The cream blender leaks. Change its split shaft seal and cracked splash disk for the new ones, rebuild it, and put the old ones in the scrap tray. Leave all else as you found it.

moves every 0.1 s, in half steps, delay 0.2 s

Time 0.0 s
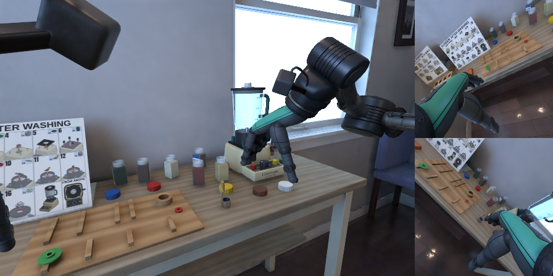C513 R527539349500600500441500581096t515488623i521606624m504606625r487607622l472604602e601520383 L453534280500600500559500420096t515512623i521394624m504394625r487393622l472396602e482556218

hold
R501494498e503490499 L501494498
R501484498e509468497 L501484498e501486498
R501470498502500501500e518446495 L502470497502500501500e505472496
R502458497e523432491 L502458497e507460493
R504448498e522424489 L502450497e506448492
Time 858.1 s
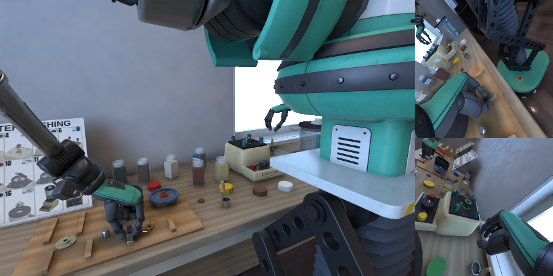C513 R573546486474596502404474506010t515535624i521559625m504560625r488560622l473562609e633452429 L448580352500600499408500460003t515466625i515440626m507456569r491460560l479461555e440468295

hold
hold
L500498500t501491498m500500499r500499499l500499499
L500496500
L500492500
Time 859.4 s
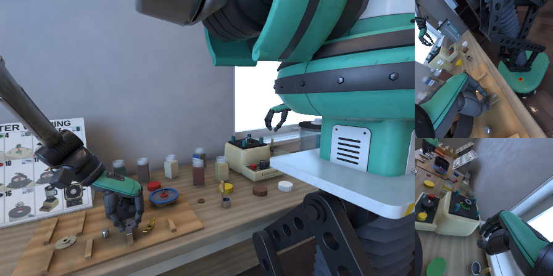C513 R573546486474596502404474506010t515535624i521559625m504560625r488560622l473562609e633452429 L448574352500600499408499460003t515466625i515440626m507456565r490458558l479459552e441463294

hold
L500496500
hold
hold
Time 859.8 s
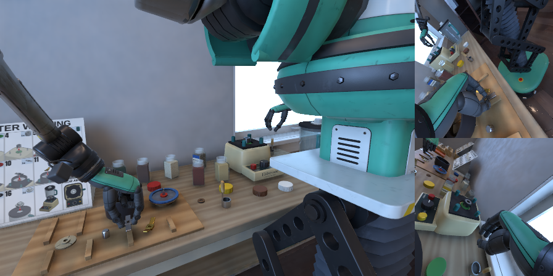C513 R573546486474596502404474506010t515535624i521559625m504560625r488560622l473562609e633452429 L448572352500600499408500460003t515466625i515440626m507456565r490458558l479459552e441461294

hold
L502498501500498500500
L504494505500494500500
L505488511500486500500
L506484516500480500500
L510480521500476500500
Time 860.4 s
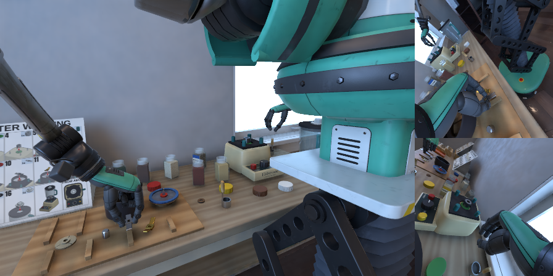C513 R573546486474596502404474506010t515535624i521559625m504560625r488560622l473562609e633452429 L449571353500600499410499457003t515466625i515440626m507456565r490458558l479459552e441460294

L513478523500472500500
L515480525500472500500
L513486526500472500500
L510492528502472501500
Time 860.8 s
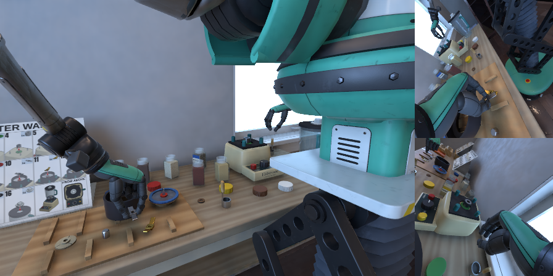C513 R573546486474596502404474506010t515535624i521559625m504560625r488560622l473562609e633452429 L451567357500600499419499442003t515466625i515440626m507456565r490458558l479459552e442456294

L510498528503472499500
L510500528501472498500e501506496
L511500530500470500500e499510494
L512498532500470500500
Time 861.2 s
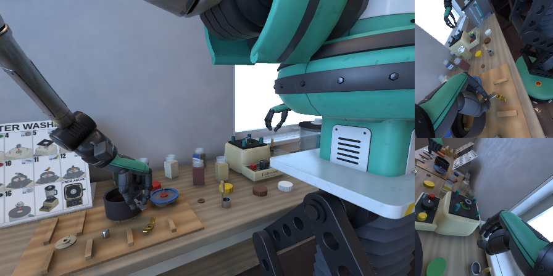C513 R573546486474596502404474506010t515535624i521559625m504560625r488560622l473562609e633452429 L453566364500600499433500426003t515466625i515440626m507456565r490458558l479459552e442456294

L512494532502470501500
L510500531500472500500t502491497r500499500
L509498533502472501500
L509500533502470501500
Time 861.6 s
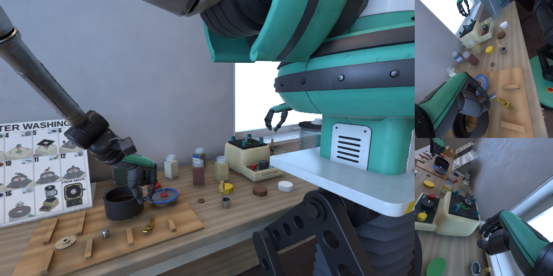C513 R573546486474596502404474506010t515535624i521559625m504560625r488560622l473562609e633452429 L455566369500600499448500415003t515466625i515440626m507456565r490458558l479459552e441456295

L510500531500470500500
L510500531500472500500
L512498532500472500500
L512498532502470501500
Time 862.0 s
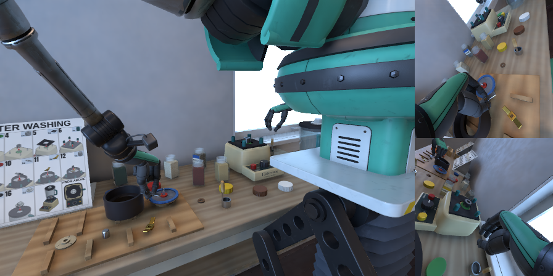C513 R573546486474596502404474506010t515535624i521559625m504560625r488560622l473562609e633452429 L457566376501600499467499406003t516466625i515439626m507456565r490458558l479459552e440452304

L512500532500470500500e507466582
L510500531500472500500e512472578
L507500529500472500500e514476578
L507500529502474501500e514482571
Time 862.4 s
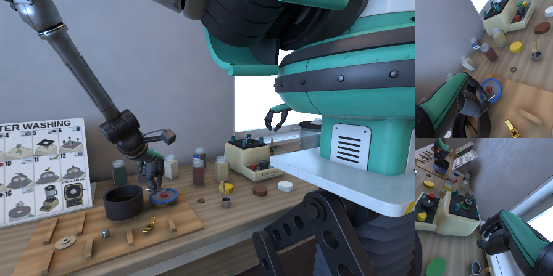C513 R573546486474596502404474506010t515535624i521559625m504560625r488560622l473562609e633453429 L459566383501600499487499401003t516466625i515439626m507456565r490458558l479459552e441445321

L504504529502478501500e511492561
L504512529500482500500e508504552
L502514528500486500500e507510543
L501512520500490500500e506510531
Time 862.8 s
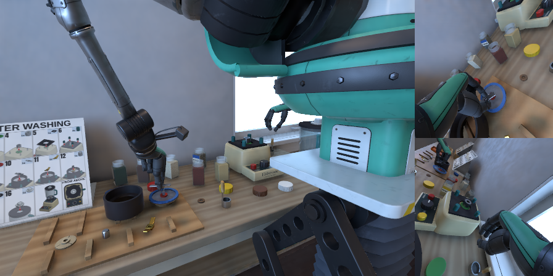C513 R573546486474596502404474506010t515535624i521559625m504560625r488560622l473562609e633452429 L460567389500600500504500400003t516466625i515439626m507456565r490458558l479459552e443443334

L499506512502494501500e504506519
Lt500492498e502502508
L500500500
hold
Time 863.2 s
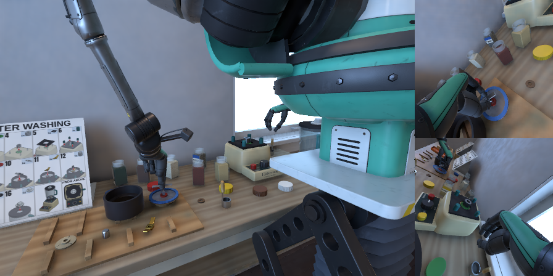C513 R573546486474596502404474506010t515535624i521559625m504560625r488560622l473562609e633452429 L461569393501600500510500401003t516466625i515439626m507456565r490458558l479459552e444444338

hold
hold
L501500498
L502502497
L503502495
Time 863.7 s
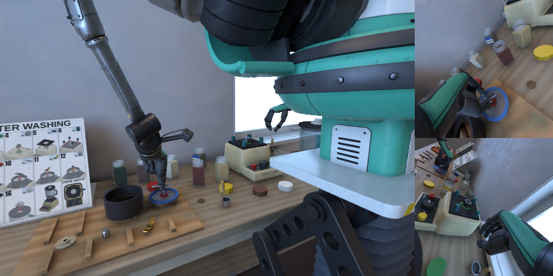C513 R573546486474596502404474506010t515535624i521559625m504560625r488560622l473562609e633452429 L460569393500600500510500400003t515466625i515440626m507456565r490458558l479459552e444444338

L505502496500502500500
L505500496
L502500497
hold
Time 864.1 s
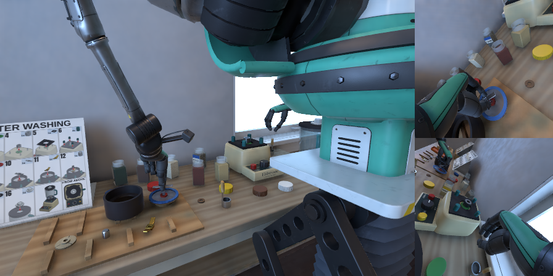C513 R573546486474596502404474506010t515535624i521559625m504560625r488560622l473562609e633452429 L461570392500600500509500400003t515466625i515440626m507456565r490458558l479459552e444445338

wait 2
L500500500
hold
L500502500
hold
L500502500
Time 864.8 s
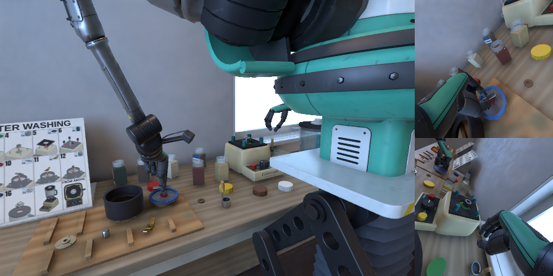C513 R573546486474596502404474506010t515535624i521559625m504560625r488560622l473562609e633452429 L461570392500600500509500400003t515466625i515439626m507456565r490458558l479459552e444445338

L500502500
L500504500
hold
L503504499
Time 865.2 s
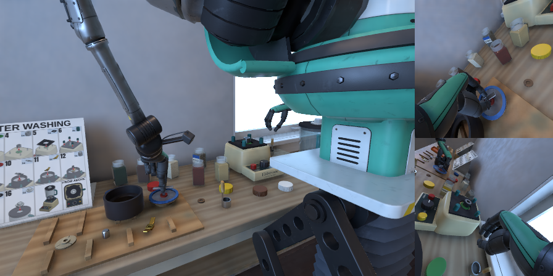C513 R573546486474596502404474506010t515535624i521559625m504560625r488560622l473562609e633452429 L461571392500600500509500400003t515466625i515439626m507456565r490458558l479459552e444445339

hold
L500504500
L500504500
L500504500
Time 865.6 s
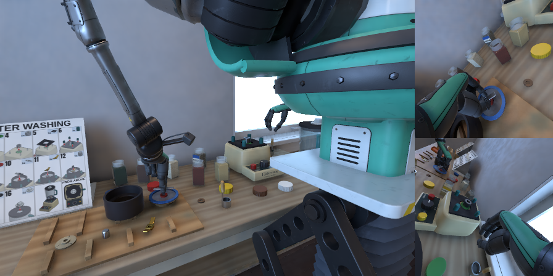C513 R573546486474596502404474506010t515535624i521559625m504560625r488560622l473562609e633452429 L461571392500600500509500400003t515466625i515439626m507456565r490458558l479459552e443446339

L500504500
hold
hold
hold
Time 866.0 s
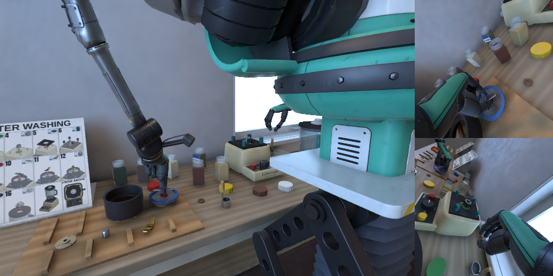C513 R573546486474596502404474506010t515535624i521559625m504560625r488560622l473562609e633452429 L461572392500600500509500400003t515466625i515439626m507456565r490458558l479459552e443447339

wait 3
L498500499
hold
L498502499
L500504500
hold
L500502500
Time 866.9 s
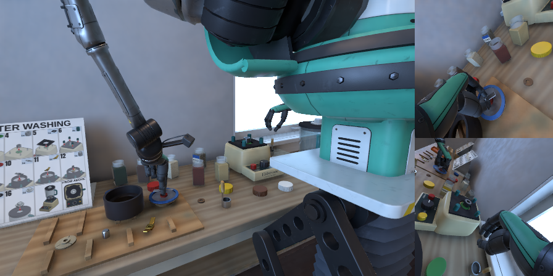C513 R573546486474596502404474506010t515535624i521559625m504560625r488560622l473562609e633452429 L461573392500600500509500400003t515466625i515439626m507456565r490458558l479459552e443447339

L500502500
hold
L500502500e498504496
Le498504496
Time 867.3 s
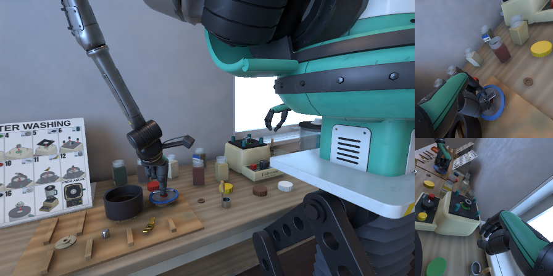C513 R573546486474596502404474506010t515535624i521559625m504560625r488560622l473562609e633452429 L461573392500600500509500400003t515466625i515439626m507456565r490458558l479459552e443448339

L498502499
L498502499
L500504500t500492498i502510497
L500504500
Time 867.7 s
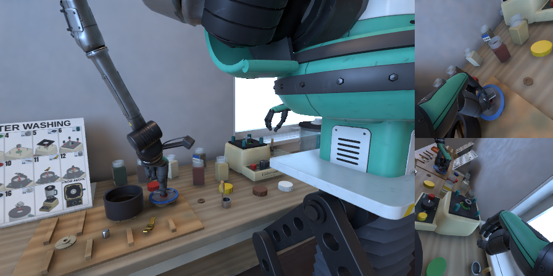C513 R573546486474596502404474506010t515535624i521559625m504560625r488560622l473562609e633452429 L461574392500600500509500400003t515466625i515439626m507456565r490458558l479459552e442449339

hold
hold
L500500500
L500502500
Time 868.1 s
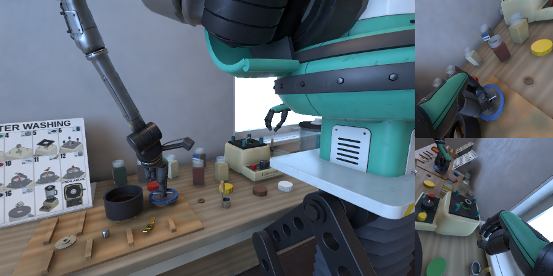C513 R573546486474596502404474506010t515535624i521559625m504560625r488560622l473562609e633453429 L461575392500600500509500400003t515466625i516440626m507456565r490458558l479459552e442449339

hold
L501502498
hold
hold
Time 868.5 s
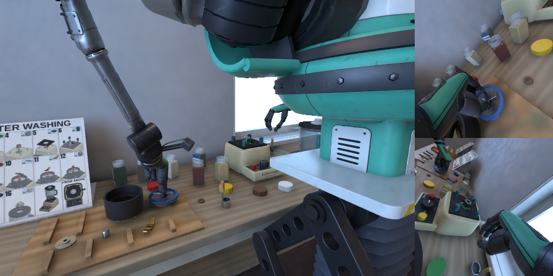C513 R573546486474596502404474506010t515535624i521559625m504560625r488560622l473562609e633453429 L461575392500600500509500400004t515466625i516440626m507456565r490458558l479459552e442450339

hold
L500500500
hold
hold
Lt501496499i500504499
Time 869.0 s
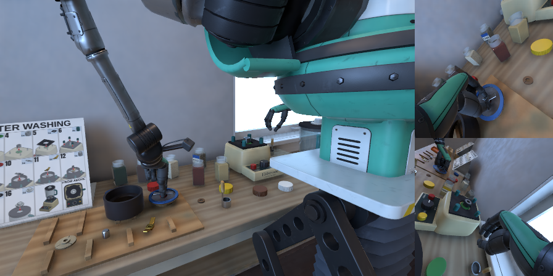C513 R573546486474596502404474506010t515535624i521559625m504560625r488560622l473562609e633453429 L461575392500600500509500400004t515467625i516440626m507456565r490458558l479459552e442450339

Lt500499500i500499500
Lt500501500
Lt500502500i500499500
Lt500502500i500498500
Lt500503500i500497500
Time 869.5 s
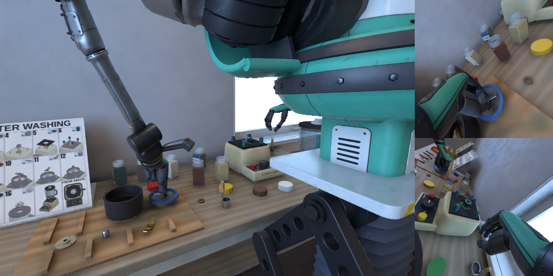C513 R573546486474596502404474506010t515535624i521559625m504560625r488560622l473562609e633453429 L461575392500600500509500400006t515468625i516439626m507456565r490458558l479459552e442450339

Lt500507499i499492499m500501503r500501502l500501502
Lt500506499m500502504r500502504l501502503
Li499497500m500502504r500502504l500501505
Lt501501500m500500506r500502503
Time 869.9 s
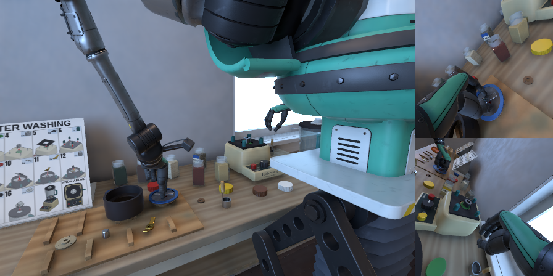C513 R573546486474596502404474506010t515535624i521559625m504560625r488560622l473562609e633453429 L461575392500600500509500400013t514473625i516433625m507456567r490458559l478460554e442450339

Lm500500503r500501503l500500503
Lm500500502
L500498500t500499500m499499502r500500502l500500502
L500496500
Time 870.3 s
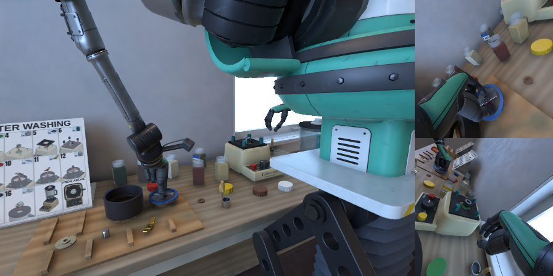C513 R573546486474596502404474506010t515535624i521559625m504560625r488560622l473562609e633453429 L461575392500600500509500400016t515475624i515432626m507458572r490461564l479461558e442450339

L500492500r500499501
L500486500r500499501
L500482500
L500480500
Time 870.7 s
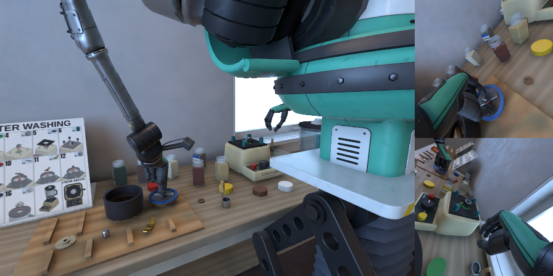C513 R573546486474596502404474506010t515535624i521559625m504560625r488560622l473562609e633453429 L461574392500600500509500400015t515475624i515432626m506457574r490460565l478461560e443448339

L500478500
L500480500
L501482498
L501488498
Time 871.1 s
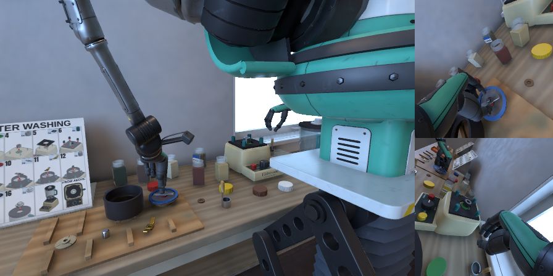C513 R573546486474596502404474506010t515535624i521559625m504560625r488560622l473562609e633453429 L461570392500600500509500400015t515475624i515432626m506457574r490460566l478461560e444445338

L501492498
hold
L500498500
hold
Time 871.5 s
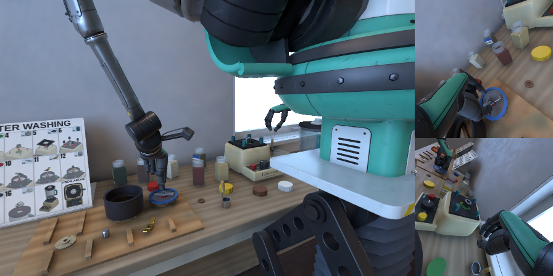C513 R573546486474596502404474506010t515535624i521559625m504560625r488560622l473562609e633453429 L461568392500600500509500400015t515475624i515432626m506457574r490460566l478461560e444443337

hold
L499500494500502500500t500505500i500495500
L499500487500504500500t500511500i500489500
L497500473500506500500t500516500i500485500
L494500462500506500500t500515500i500485500
L494502452500508500500i500491500
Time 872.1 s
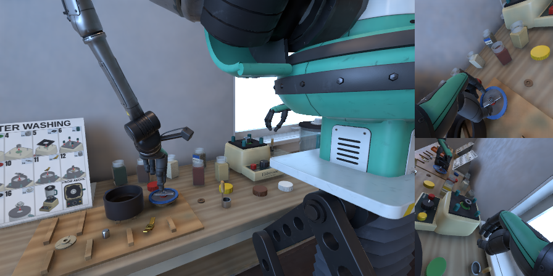C513 R573546486474596502404474506010t515535624i521559625m504560625r488560622l473562609e633453429 L461568390500600500507500400027t515482624i515424626m506456574r490460566l478461560e444443334

L494504445500510500500
L495504441498510499500e490506433
L495502441498510499500e493506432
L495504443500512500500e497506434
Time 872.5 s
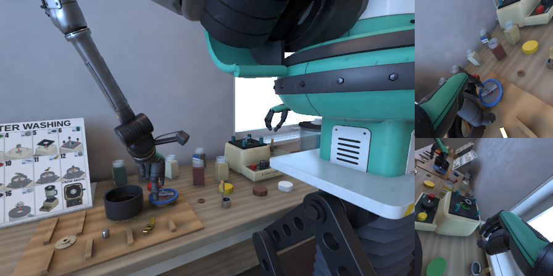C513 R573546486474596502404474506010t515535624i521559625m504560625r488560622l473562609e633453429 L460568379500600500500500400045t515494624i515412626m506456574r490460566l478461560e441444323

L496506446500512500500e499508438
L495518451499510502500e497518447
L495524455497508501500e496524456
L493532464498506499500e494530469
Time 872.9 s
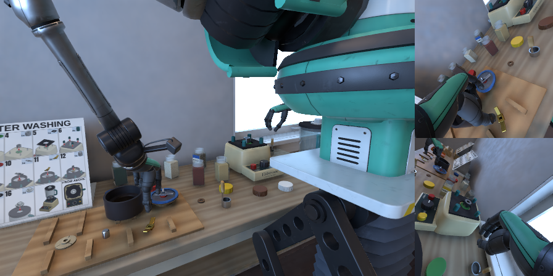C513 R573546486474596502404474506010t515535624i521559625m504560625r488560622l473562609e633453429 L459569369500600500493500400045t515495624i515412626m506456574r490460566l478461560e441446310

L497534473500504500500e494532477
L497528483500504500500e495528487
L498516492e497516493
L498506496e499506497
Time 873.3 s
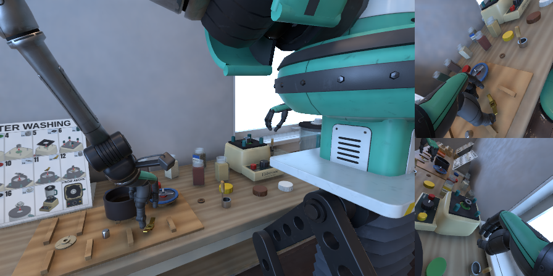C513 R573546486474596502404474506010t515535624i521559625m504560625r488560622l473562609e633453429 L458577362500600500489500401045t515495624i515412626m506456574r490460566l478461560e440452305

hold
hold
hold
hold
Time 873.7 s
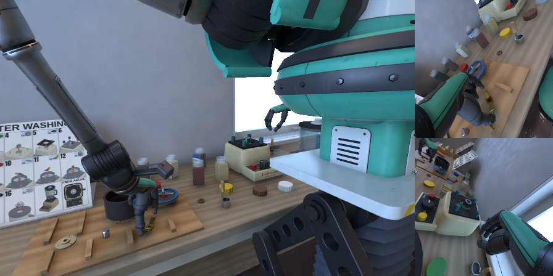C513 R573546486474596502404474506010t515535624i521559625m504560625r488560622l473562609e633453429 L458578361500600499488499401045t515495624i515412626m506456574r490460566l478461560e440453304

hold
L500500500t500498500
L501504503500498500500t500494500i500504500m500500499r500500499l501500499
L501506503t500499500i500501500m501500500r500500501l501500500
L500508500t500498500i500502500r499500500
L500508500t500502500i500499500m500500501r500500501
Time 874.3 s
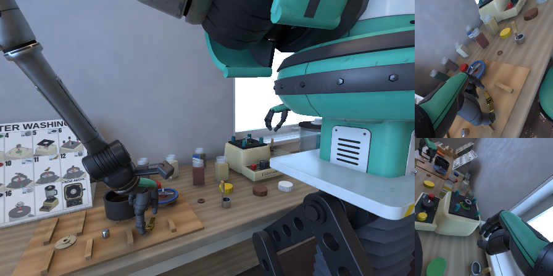C513 R573546486474596502404474506010t515535624i521559625m504560625r488560622l473562609e633453429 L458578362500600499489499401041t515491624i515414626m506456573r490460566l479461559e439454305

L500508500
L500506500
L501504498
L501504498
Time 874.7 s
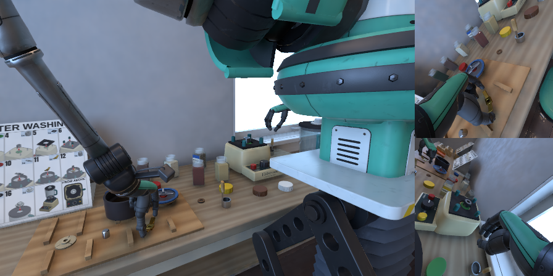C513 R573546486474596502404474506010t515535624i521559625m504560625r488560622l473562609e633453429 L458580362500600499489499401043t515493624i515413626m506456574r490460566l479461560e439456304

hold
L500502500
L500502500
hold
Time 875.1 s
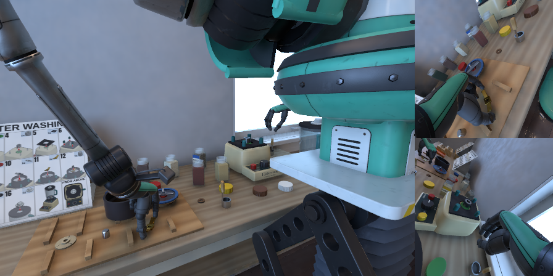C513 R573546486474596502404474506010t515535624i521559625m504560625r488560622l473562609e633453429 L458580361500600499489499401043t515493624i515413626m506456574r490460566l479461560e439456304

L500502500
L500502500
L500502500
L500500500
